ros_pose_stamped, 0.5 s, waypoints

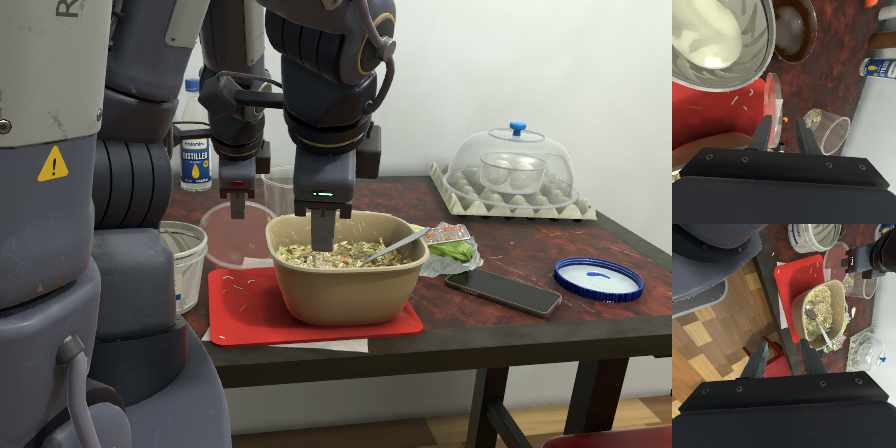R 274 140 984, 11 53 -84, 17 82 54, 46. L 208 481 883, 3 54 -84, 5 84 54, 34. Camera 165 -422 1201, 20 91 -36, 98 -19 5
right_pose: {position: {x: 0.2737, y: 0.1396, z: 0.9844}, orientation: {x: 0.100, y: 0.954, z: 0.282, w: 0.027}}
right_gripper: {position: 0.0456}
left_pose: {position: {x: 0.2084, y: 0.4808, z: 0.8832}, orientation: {x: 0.028, y: 0.959, z: 0.282, w: 0.008}}
left_gripper: {position: 0.0339}

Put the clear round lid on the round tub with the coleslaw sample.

right_pose: {position: {x: 0.2737, y: 0.1401, z: 0.9843}, orientation: {x: 0.100, y: 0.954, z: 0.282, w: 0.028}}
left_pose: {position: {x: 0.2083, y: 0.4882, z: 0.8732}, orientation: {x: 0.029, y: 0.992, z: 0.123, w: 0.003}}
